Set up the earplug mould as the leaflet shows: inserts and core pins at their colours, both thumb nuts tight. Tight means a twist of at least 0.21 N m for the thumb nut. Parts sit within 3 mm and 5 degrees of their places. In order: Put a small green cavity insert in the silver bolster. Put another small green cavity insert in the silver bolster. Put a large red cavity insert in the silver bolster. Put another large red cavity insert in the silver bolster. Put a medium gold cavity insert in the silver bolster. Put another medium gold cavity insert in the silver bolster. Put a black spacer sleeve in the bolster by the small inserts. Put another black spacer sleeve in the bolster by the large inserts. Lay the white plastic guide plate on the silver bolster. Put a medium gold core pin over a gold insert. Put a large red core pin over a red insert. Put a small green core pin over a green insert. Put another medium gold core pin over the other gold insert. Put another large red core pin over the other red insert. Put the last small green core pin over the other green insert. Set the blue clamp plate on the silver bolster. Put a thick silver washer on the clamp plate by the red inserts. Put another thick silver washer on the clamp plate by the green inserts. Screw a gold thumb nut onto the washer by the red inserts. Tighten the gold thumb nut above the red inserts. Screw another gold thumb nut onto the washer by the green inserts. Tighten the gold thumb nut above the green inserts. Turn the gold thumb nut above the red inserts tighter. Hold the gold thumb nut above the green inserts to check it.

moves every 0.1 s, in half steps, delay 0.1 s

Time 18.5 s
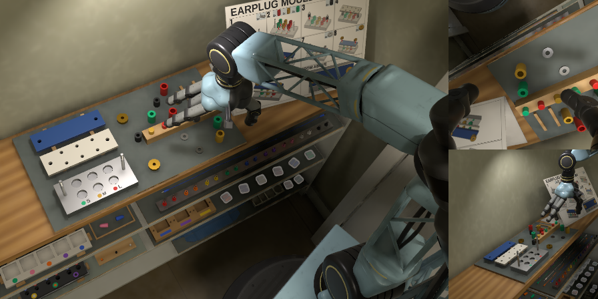C560 R530752416501600506400502495103t500431676i530625657m500557678r470625657e601635336

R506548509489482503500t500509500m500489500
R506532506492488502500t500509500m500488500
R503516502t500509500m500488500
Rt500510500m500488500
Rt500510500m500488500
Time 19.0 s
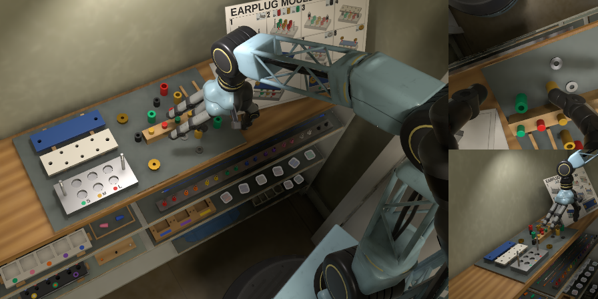C560 R531759418500600499401500485073t500443676i530625657m500540678r470625657e600636343

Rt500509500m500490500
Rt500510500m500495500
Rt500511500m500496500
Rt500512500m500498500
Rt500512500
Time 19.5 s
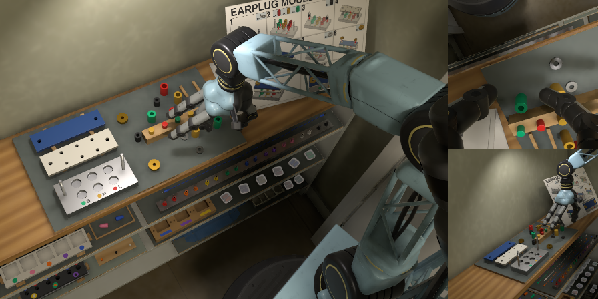C560 R531759417500600500401500485049t500457676i530625657m500530678r470625657e600636343

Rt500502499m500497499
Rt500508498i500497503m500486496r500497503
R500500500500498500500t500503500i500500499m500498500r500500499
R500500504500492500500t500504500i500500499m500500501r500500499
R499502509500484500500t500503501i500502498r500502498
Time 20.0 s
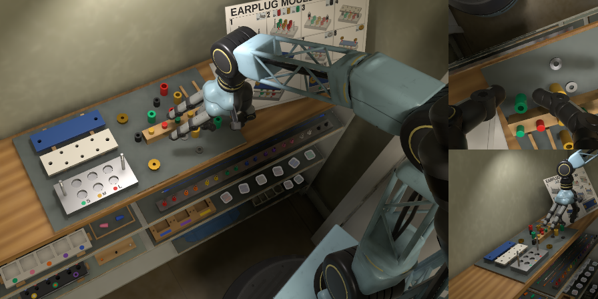C560 R531759418500600500401500483036t500466675i530623658m500525677r470623658e600636343

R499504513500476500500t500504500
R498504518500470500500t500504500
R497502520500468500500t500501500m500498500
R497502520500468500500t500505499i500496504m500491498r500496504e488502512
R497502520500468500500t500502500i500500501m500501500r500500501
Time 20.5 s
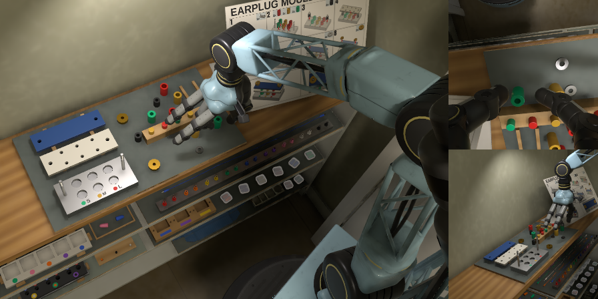C560 R530760422500600499410500457031t500469676i530625657m500524678r470625657e598636347

R496504518500468500500t500504499i500498501m500496499r500498501
R499504521502468501500t500501500i500501499m500505501r500501499
R498502518502470501500i500502498r500502498
R498502515500476500500i500503497r500503497
R498502511500484500500t500500501i500504496r500504496
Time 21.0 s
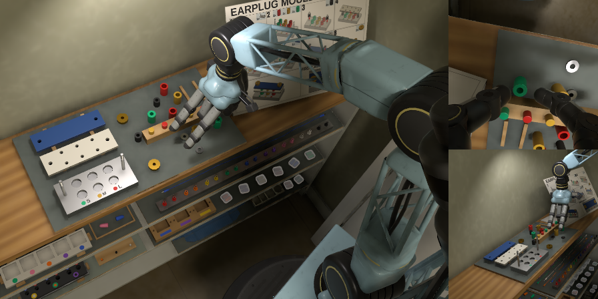C560 R530761427500600500425500434030t500472675i530622659m500525678r470622659e596637351

R500502504500492500500
Ri500503497r500503497
hold
hold
R500506500
R499514502i500503497r500503497
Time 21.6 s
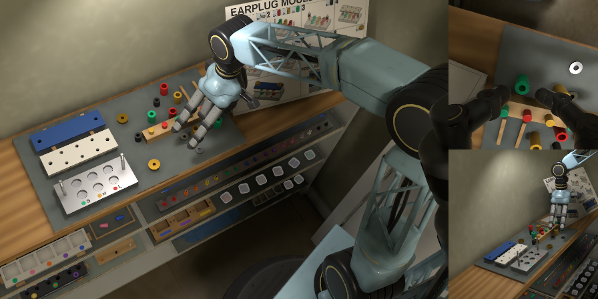C560 R530761428500600500427500431031t500472676i530620661m500526678r470620661e596637352

R500524500
R500528500
R500524500i500503497r500503497
R502516501i500503497r500503497
R502508501i500506495r500506494
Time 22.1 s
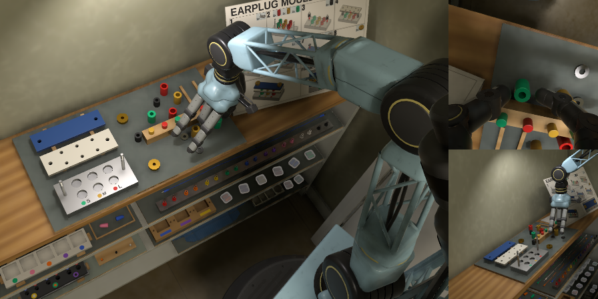C560 R529767428500600499427500431031t500472676i530618663m500526678r470618663e595638355

Ri500507494r500507494
hold
Rr500503497
Rt500502500m500499500r500503497
Rt500506500m500496500
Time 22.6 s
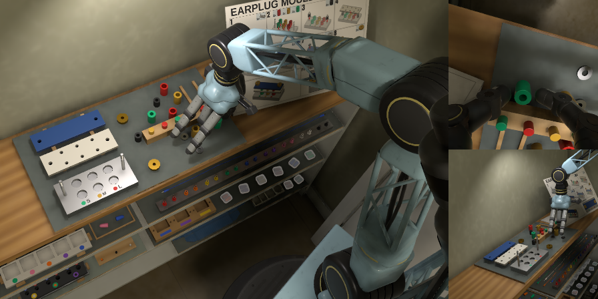C560 R530768428500600499427500431031t500472676i530624657m500526678r470622660e595638355

hold
Rt500506500m500496500
Rt500506500m500496500
Rt500506500m500496500
Rt500501500m500499500
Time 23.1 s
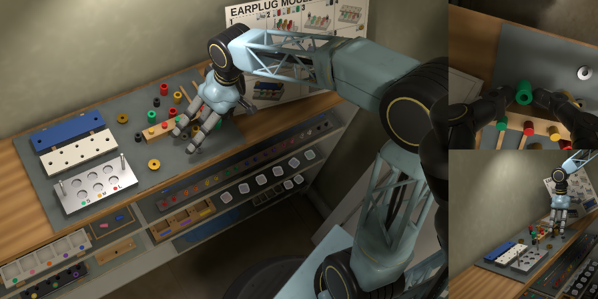C560 R530768428500600500427500431019t500479676i530625657m500522678r470621660e595638355

Rt500503498i500499501m500494498r500502498
Rt500507497i500495504m500488496r500498501
Rt500509496i500491508m500485494r500494505
Rr500493506
R500498500t500510497i500492506m500486495r500494504
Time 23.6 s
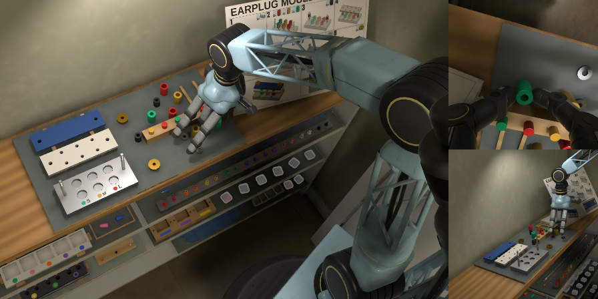C560 R530768428500600500427500431016t500480676i530619662m500520678r470615665e595638355

R500490500i500492506r500495503
R500480500i500492506r500496503
R500468500i500492505r500493504
R498460499i500496503m500485495
R488458493500502500500r500497502
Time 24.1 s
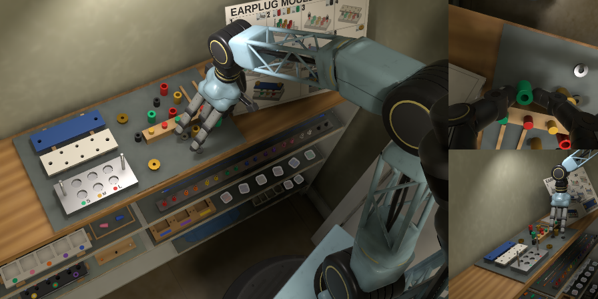C560 R530763428500600500427500431016t500481676i530607671m500520678r470606671e596637352

R476462485500506500500i500498501r500496502
R460468473500510500500i500500499
R447472465500512500500r500498501
R440474461500512500500r500498501
R440474461500514500500
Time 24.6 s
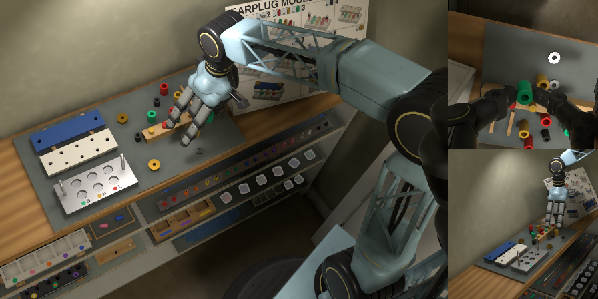C560 R520754422500600500422500437016t500481676i530602674m500520678r470601674e595637348

R442476460498514499500
R440474461498514499500
R439476462500514500500
R439474462499514502500
R440474461499514502500
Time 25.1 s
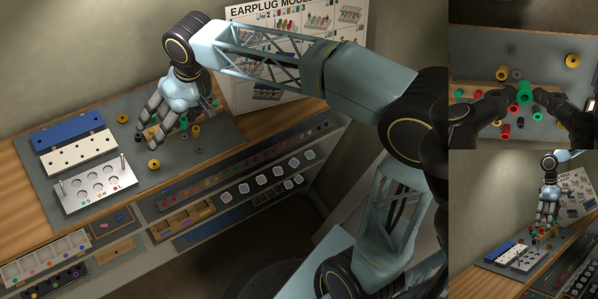C560 R503747411501600500415501448016t500481676i530602674m500520678r470600674e591638348

R439474462500514500500
R437482461500516500500e471506501
R434492462499518502500
R433498461500518504500
R434500462501518503500
